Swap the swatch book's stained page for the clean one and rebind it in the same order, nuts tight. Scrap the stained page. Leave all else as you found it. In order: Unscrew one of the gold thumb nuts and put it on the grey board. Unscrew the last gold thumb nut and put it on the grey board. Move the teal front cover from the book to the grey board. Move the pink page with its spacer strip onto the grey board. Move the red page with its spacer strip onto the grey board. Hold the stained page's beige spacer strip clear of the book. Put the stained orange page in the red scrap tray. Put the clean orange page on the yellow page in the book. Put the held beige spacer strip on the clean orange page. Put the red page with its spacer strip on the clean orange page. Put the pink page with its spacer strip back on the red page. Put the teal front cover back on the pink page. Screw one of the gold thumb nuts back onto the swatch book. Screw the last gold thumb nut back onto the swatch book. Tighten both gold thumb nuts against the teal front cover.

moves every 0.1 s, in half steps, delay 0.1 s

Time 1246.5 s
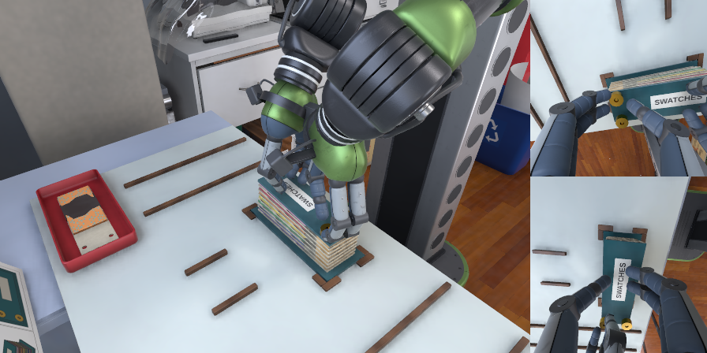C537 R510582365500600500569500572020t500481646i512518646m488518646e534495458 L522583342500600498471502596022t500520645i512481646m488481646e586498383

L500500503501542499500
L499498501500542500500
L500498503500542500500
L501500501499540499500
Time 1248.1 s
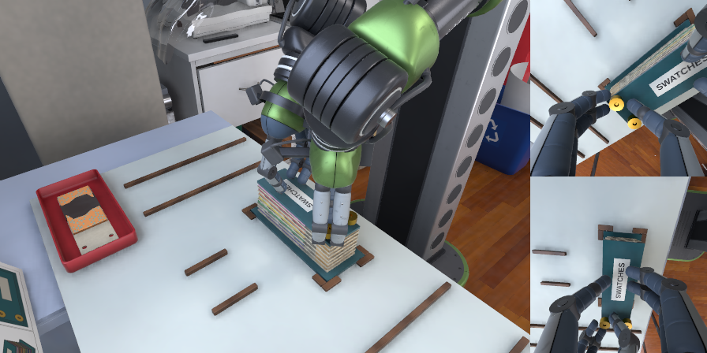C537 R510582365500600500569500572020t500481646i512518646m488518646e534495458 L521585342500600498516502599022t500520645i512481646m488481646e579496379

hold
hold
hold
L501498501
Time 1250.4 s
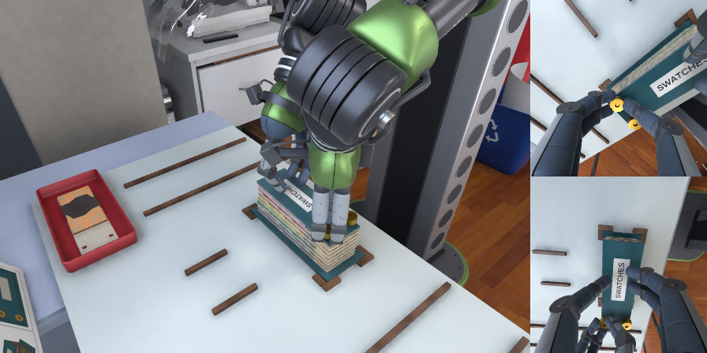C537 R510582365500600500569500572020t500481646i512518646m488518646e534495458 L521585342500600498516502599008t500513645i512488646m488487646e579495379

Lm500502500
Li500501500
hold
hold
Lt500496499i500503499m500503499
Lt500495498i500505498m500504498
Lt500495498
Lt500495498m500504498
Lm500504499
hold
hold
Lt500491496i500507497m500507497
Lt500488495i500510496m500509496
Lm500509496
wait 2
L501498501500516500500
L501498501500530500500
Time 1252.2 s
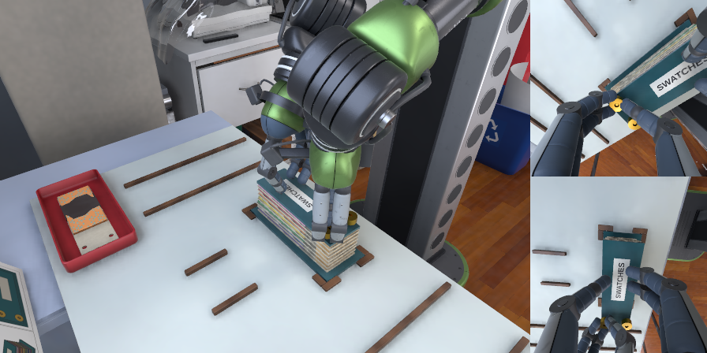C537 R510582365500600500569500572020t500481646i512518646m488518646e534495458 L521585342500600498516502599004t500511644i512489645m488490645e579495379

L501498501500542500500
L501498501500544500500t500488494i500510496m500509496
L503498500500546500500t500486493i500512495m500510496
L503498500500542500500t500484492i500514494m500512495
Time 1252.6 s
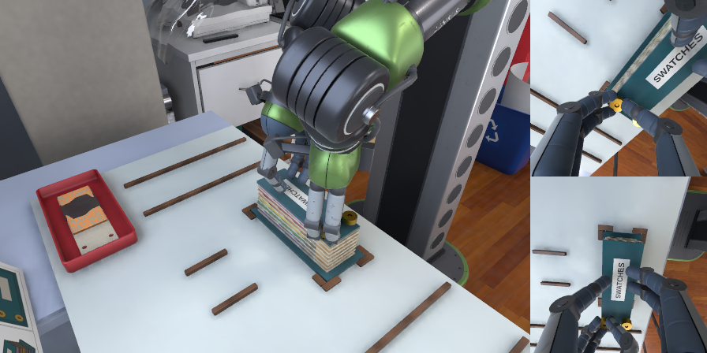C537 R510582365500600500569500572020t500481646i512518646m488518646e534495458 L521585342499600498540502592004t500511644i512489646m488490645e577495378

L501498501500530500500t500483492
hold
Li500514494
hold
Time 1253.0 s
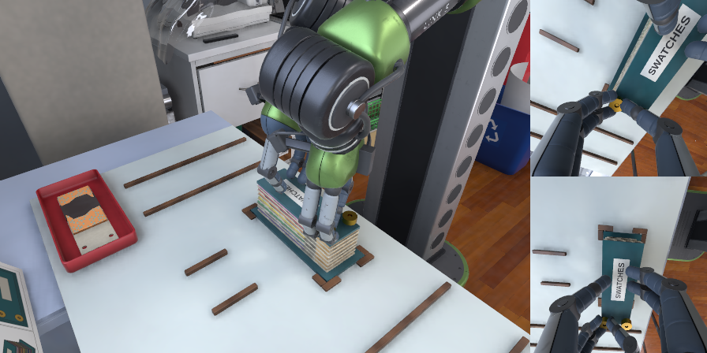C537 R510582365500600500569500572020t500481646i512518646m488518646e534495458 L521585342499600499554502584003t500510644i512489645m488491645e575494377

hold
Lt500479488i500518491m500516492
L501498501500504500500t500478488i500519491m500517492
L503498500500516500500
L503498500500530500500m500518491
L503496500499538499500
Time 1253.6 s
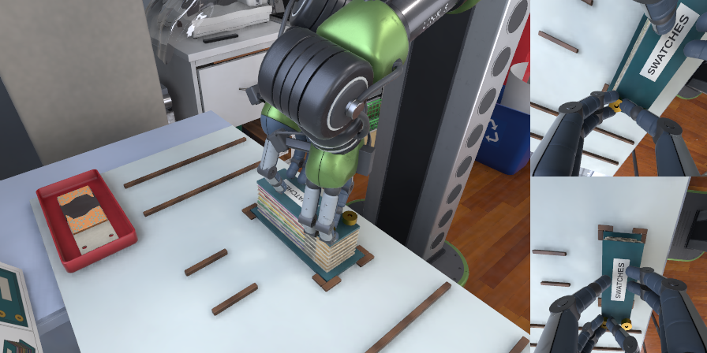C537 R510582365500600500569500572020t500481646i512518646m488518646e534495458 L521585342498600499557502582001t500510643i512492645m488491645e575494377

L503496500499540499500
L501496499500528500500t500478487i500515492
R501498501 L501498501500500500500
hold
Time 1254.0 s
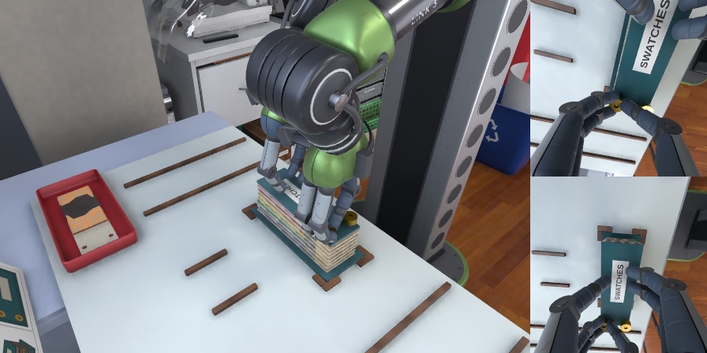C537 R510582365500600499569501572020t500481646i512518646m488518646e534496459 L522585342499600500573501569001t500510643i512492645m488491645e573493377

hold
hold
hold
hold
L501498501499506499500
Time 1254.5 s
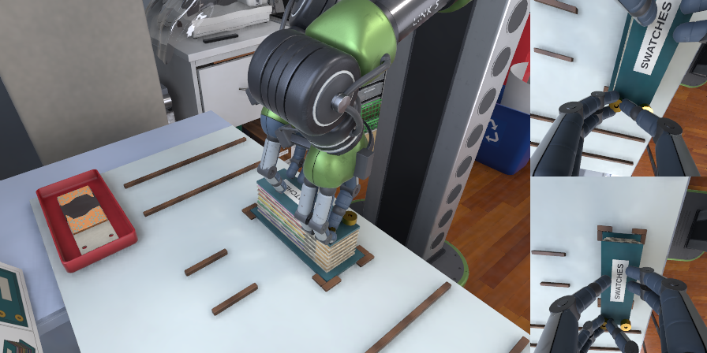C537 R510582365500600499569500572020t500481646i512518646m488518646e534496458 L522585342498600500570501572001t500510643i512492644m488490645e573493377

L503498500499512499500
L503498500499516499500
L501498501499516501500
L501498501499512501500
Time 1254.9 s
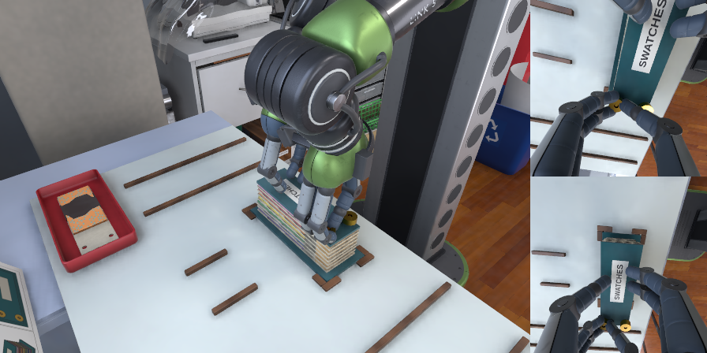C537 R510582366500600499569501572020t500481646i512518646m488518646e534496459 L522585342499600500574501567001t500510643i512492645m488490645e573493377

hold
hold
hold
L501498501497508500500
L503498500497514500500
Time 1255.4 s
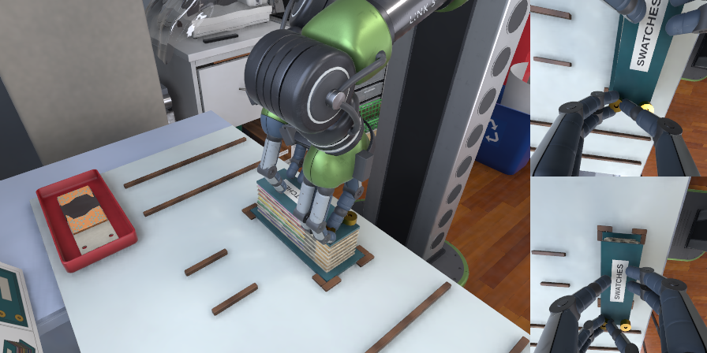C537 R510582365500600499569501572020t500481646i512518646m488518646e534496459 L522585342498600501576501565001t500510643i512492645m488490645e573493377

L503498500499518499500
L501498501499518499500
hold
hold
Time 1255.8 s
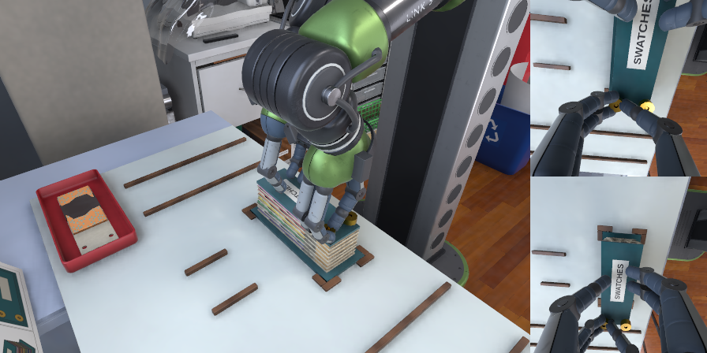C537 R510582365500600499569501572020t500481646i512518646m488518646e534496458 L522585342498600501581501558001t500509643i512492645m488490645e573493378

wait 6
L501498501499502499500
hold
hold
hold
hold
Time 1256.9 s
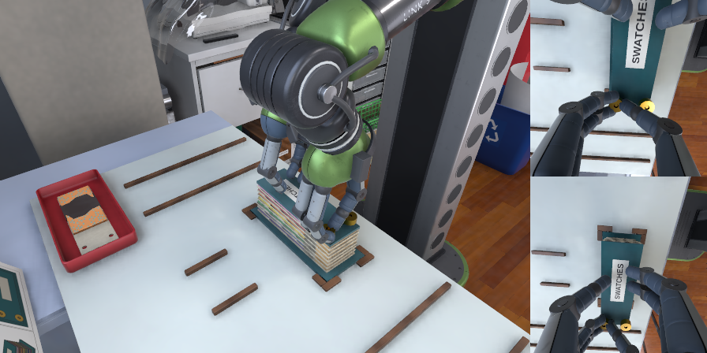C537 R510582365500600499569500572020t500481646i512518646m488518646e534496458 L522585342498600500583501556001t500509643i512492645m488490645e572493378

hold
hold
hold
hold
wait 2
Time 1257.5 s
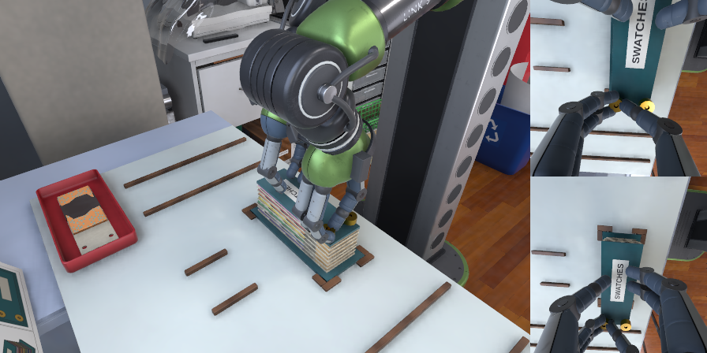C537 R510582365500600499569500572020t500481646i512518646m488518646e534496458 L522585342498600500583501556001t500509643i512492645m488490645e572493378

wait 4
Li500516492
R501496504 Lt500481490i500513494m500515493
R498494507 L501496501t500493497i500503498m500505498
R497490511 L501494501t500506502i500493502m500495501
R495488515 L501490501499498499500t500510503i500490502m500492502
R494486520 L500492500500486500500t500511502i500490501m500491501
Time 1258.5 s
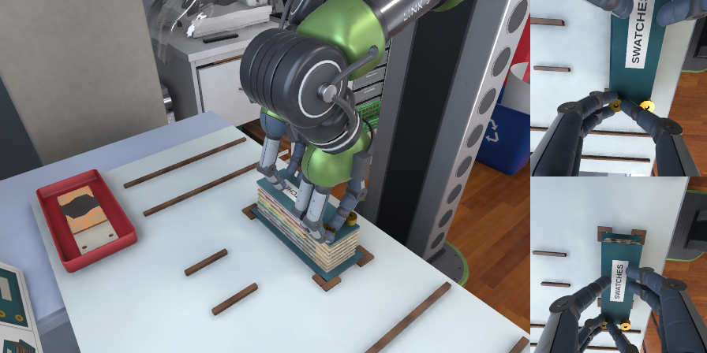C537 R509582366500600500569500572020t500481646i512518646m488518646e534496459 L522585342498600500583501556005t500511644i512489645m488489645e573493378

R493486521 L499494501500472500500t500507501i500492501m500493501
R491482522 L500498503500460500500t500502500i500497500
R491480522 L500498503500458500500i500501500m500500499
R490478527 L501498504500456500500m500501500
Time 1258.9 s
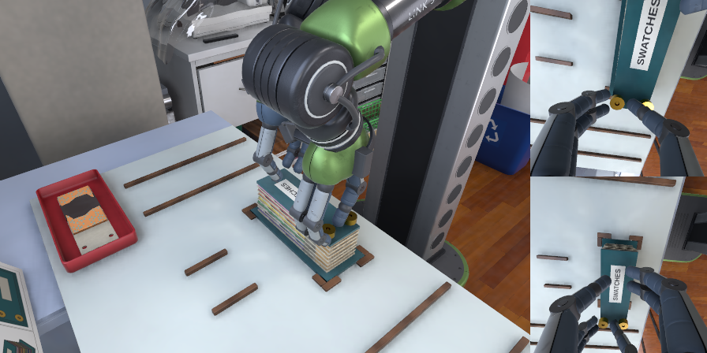C537 R508579369500600499569500572020t500481646i512518646m488518646e534497464 L522584342499600500574501567023t500520646i512480647m488480647e573493378

R490478527 L500498503500456500500
R490478530 L500498503500456500500m500501500
R488476528 L500498503500458500500
R490476530 L500498503499458501500
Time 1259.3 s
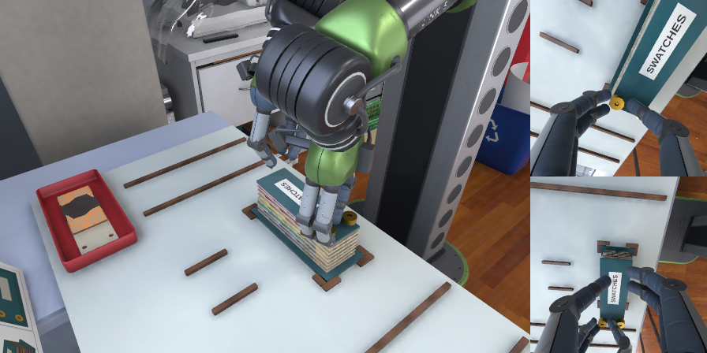C537 R506575373500600500569501572020t500481646i512518646m488518646e534499469 L521584342499600499553501584022t500520646i512482646m488481647e575494377

R488476528 L500500503499458501500
R490476530 L501500504500456500500
R488476528 L500498503500456500500
R490476527 L501498501500456500500
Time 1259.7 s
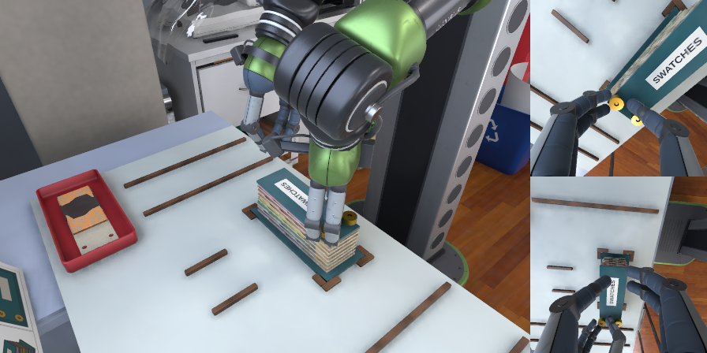C537 R504571378500600500569500572020t500481646i512518646m488518646e535500474 L521584342499600498529502596022t500520646i512482646m488481646e577495378

R490476527 L501498501500458500500
R490476527 L500498503501458501500
R491478528 L500498503500458503500
R491480525 L499498501499456501500
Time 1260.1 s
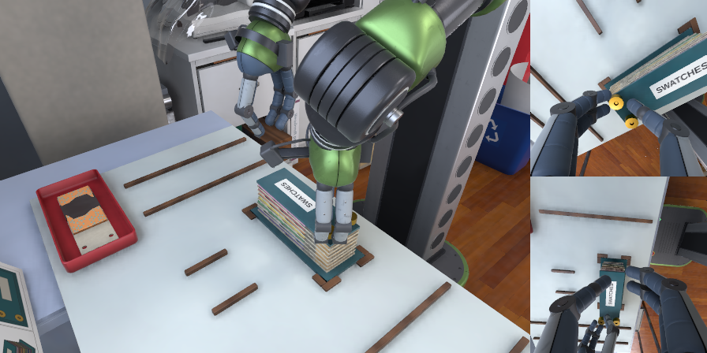C537 R502567383500600500569500572020t500481646i512518646m488518646e536500479 L521584342500600499503501600022t500520646i512482646m488481646e580496379

R493484521 L501498501500456500500
R493486518 L499498501500456500500
R493486515 L501500501500460500500
R494488514 L500502503499472501500
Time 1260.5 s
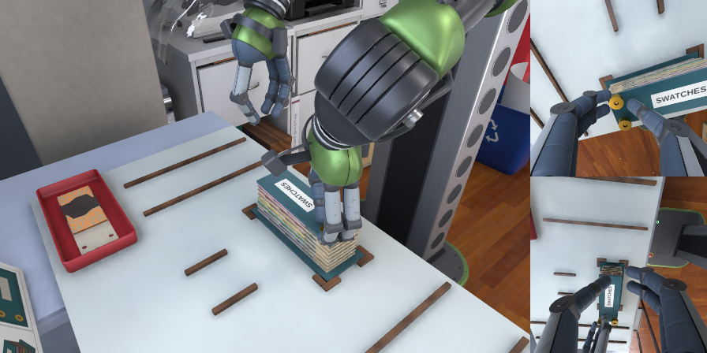C537 R500564386500600500569500572020t500481646i512518646m488518646e536501482 L521584342500600499476501597022t500520646i512482646m488481646e584497382

R497490511 L500504500
L501504501
hold
hold
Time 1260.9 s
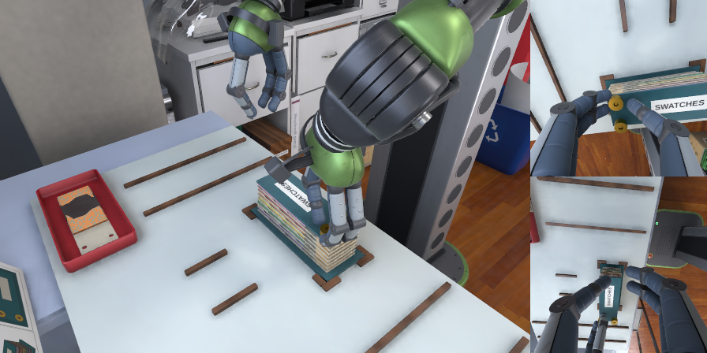C537 R499562388500600500569500572020t500481646i512518646m488518646e537501484 L521585342500600498464502593022t500520646i512482646m488481646e585498383

hold
hold
L501500501t500495500i500505500m500505500
hold
L500500500t500495500i500505500m500505500
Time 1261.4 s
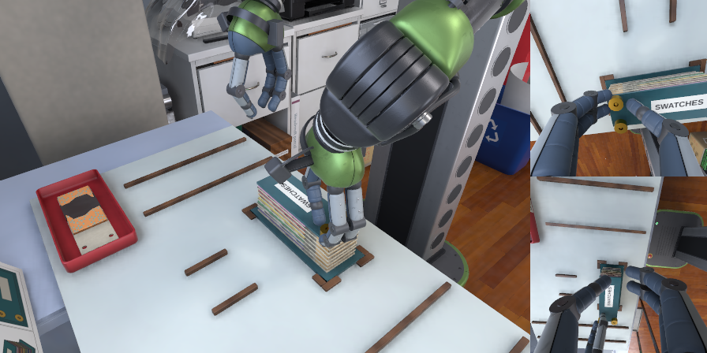C537 R499562388500600500569500572020t500481646i512518646m488518646e537501484 L521585342500600498464502593018t500518646i512483647m488483647e585498383

Lt500498499i500501499m500502499
Lt500496499i500503499m500503499
L501500501m500504499
hold
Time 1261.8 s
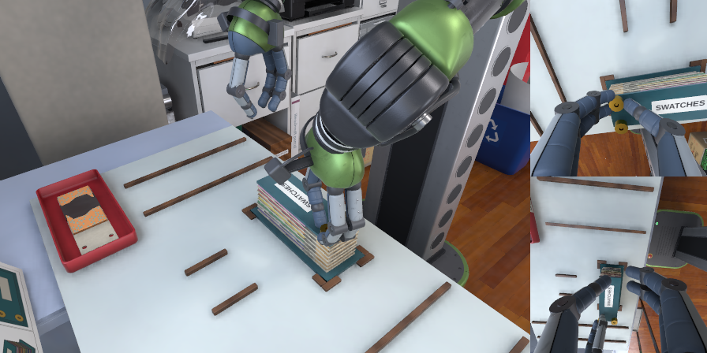C537 R499562388500600500569500572020t500481646i512518646m488518646e537501484 L521585342500600498464502593011t500514645i512487646m488485646e585498383

hold
Lt500501500i500499500m500499500
Lt500498500i500501500m500501500
hold
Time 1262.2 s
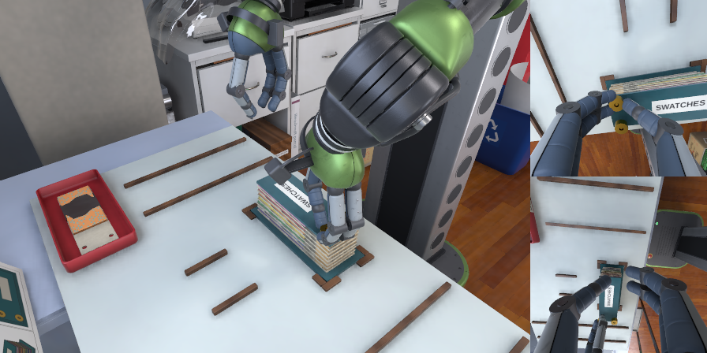C537 R499562388500600500569500572020t500481646i512518646m488518646e537501484 L521585342500600498464502593008t500513645i512488646m488487646e585498383

Lt500498501i500501501m500502501
Lt500499500m500501500
Lt500495498i500504499m500504499
Lt500490496i500508497m500508497
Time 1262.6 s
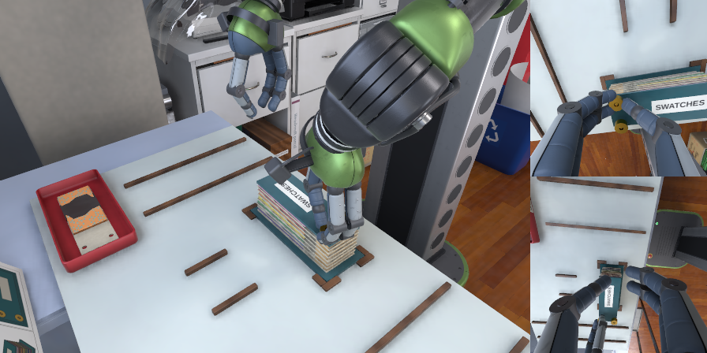C537 R499562388500600500569500572020t500481646i512518646m488518646e537501484 L521585342500600498464502593007t500512645i512488647m488488647e585498383

Lt500490496i500508497m500508497
hold
Lt500491496
hold
hold
Lm500507497
hold
Lt500490496i500507497m500508497
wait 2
L501498501500516500500
L501498501500530500500
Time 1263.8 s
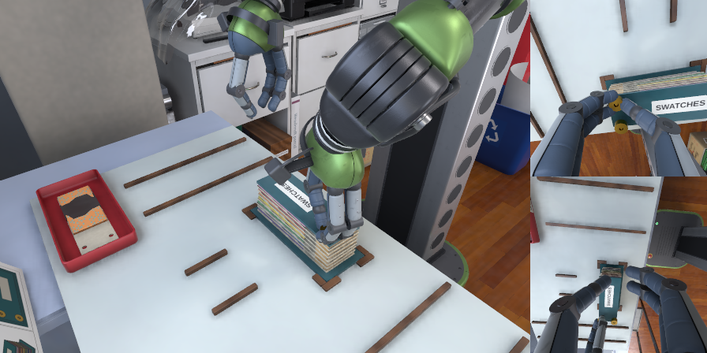C537 R499562388500600500569500572020t500481646i512518646m488518646e537501484 L521585342500600498465502594002t500510645i512491646m488490646e585498383

L501498501500542500500
L503498500500544500500
L503498500500546500500t500491496m500506498
L503498500500544500500i500504499
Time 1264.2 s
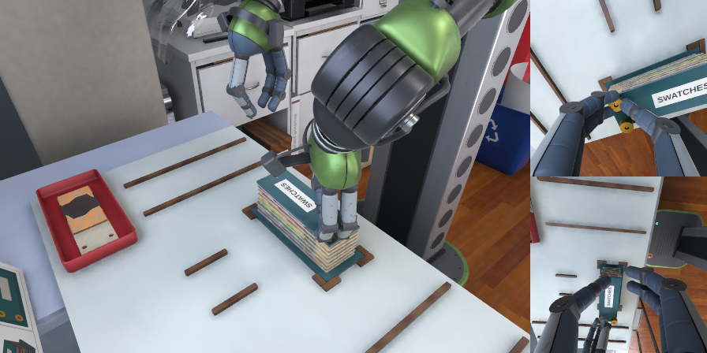C537 R499562388500600500569500572020t500481646i512518646m488518646e537501484 L521585342499600498488502599001t500510645i512492645m488491646e582497381

L503498500500530500500t500492497i500503499m500505498
Lt500493497i500502499m500504498
Lt500494497i500502499
Lt500494498i500503499m500504499
